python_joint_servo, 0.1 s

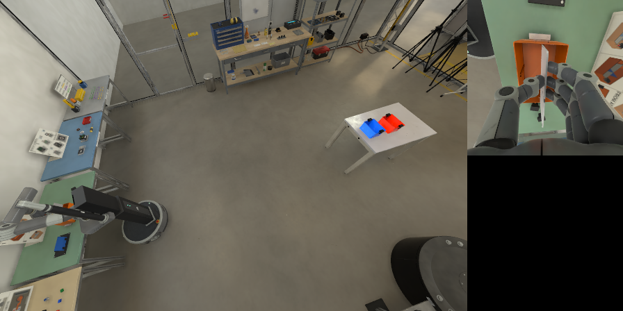R joints -16 41 -70 115 36 65 -78, 465 -306 996, 11 -4 -99, 93 -34 12, 0, tips 0 -11 175, 30 9 177, 0 9 178, -30 9 177. Torso joints 784. Base. Camera -1052 1201 2584, -24 -44 -86, -79 60 -9
arm.servo_j([-0.285, 0.723, -1.226, 2.002, 0.625, 1.136, -1.360])
arm.gripper.move(0.000)
arm.move_thumb(0.000, -0.011, 0.175)
arm.move_index(0.030, 0.009, 0.177)
arm.move_middle(0.000, 0.009, 0.178)
arm.move_ring(-0.030, 0.009, 0.177)
torso.move(0.784)
base.move(0.000, 0.000, 0.000)

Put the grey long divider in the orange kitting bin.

arm.servo_j([-0.279, 0.729, -1.216, 2.006, 0.639, 1.124, -1.363])
arm.move_thumb(0.000, 0.015, 0.160)
arm.move_index(0.030, -0.005, 0.171)
arm.move_middle(0.000, -0.006, 0.171)
arm.move_ring(-0.030, -0.005, 0.171)
